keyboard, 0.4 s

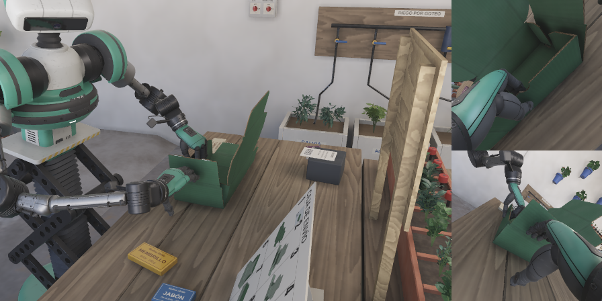R -132 551 939, 23 82 52, 32 -57 76, 93, tips 15 -7 124, 21 100 125, 4 101 125, -12 100 122, -28 102 104. L -108 579 1170, 3 100 1, -84 2 54, 0, tips 15 -41 123, 19 -53 125, 4 -51 125, -13 -47 121, -27 -50 110. Base. Camera 1406, 0 41 91, 100 0 0

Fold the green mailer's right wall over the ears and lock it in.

R> d11 r18 w19 i4 q1 l1 x22 thumb 0 8 0 index 0 -6 0 middle 0 -7 0 ring 0 -6 0 little 0 -5 2 L> middle 1 3 -3
